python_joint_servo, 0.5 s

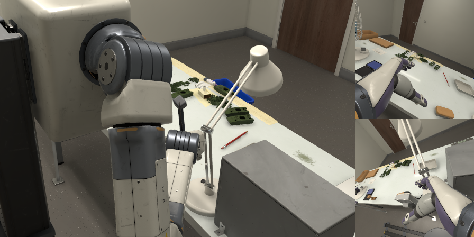R joints -18 33 -34 137 17 -44 77, 313 -6 248, -4 86 -52, 98 -8 -20, 96, tips 15 -12 123, 21 106 124, 4 106 125, -13 107 122, -28 104 102. L joints -39 13 44 114 90 -41 -1, 336 440 226, 59 -58 -56, -75 -65 -12, 96, tips 15 12 123, 21 -106 124, 4 -106 125, -13 -107 122, -28 -104 102. Torso joints 843. Base. Camera -227 -774 870, 50 70 -51, 83 -56 4
right.servo_j([-0.315, 0.570, -0.593, 2.383, 0.300, -0.774, 1.349])
right.gripper.move(0.096)
right.move_thumb(0.015, -0.012, 0.123)
right.move_index(0.021, 0.106, 0.124)
right.move_middle(0.004, 0.106, 0.125)
right.move_ring(-0.013, 0.107, 0.122)
right.move_little(-0.028, 0.104, 0.102)
left.servo_j([-0.689, 0.222, 0.763, 1.983, 1.576, -0.720, -0.022])
left.gripper.move(0.096)
left.move_thumb(0.015, 0.012, 0.123)
left.move_index(0.021, -0.106, 0.124)
left.move_middle(0.004, -0.106, 0.125)
left.move_ring(-0.013, -0.107, 0.122)
left.move_little(-0.028, -0.104, 0.102)
torso.move(0.843)
base.move(0.000, 0.000, 0.000)

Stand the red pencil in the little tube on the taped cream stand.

right.servo_j([-0.316, 0.569, -0.594, 2.384, 0.298, -0.775, 1.349])
left.servo_j([-0.689, 0.221, 0.764, 1.983, 1.578, -0.721, -0.024])
base.move(0.000, 0.037, -0.145)
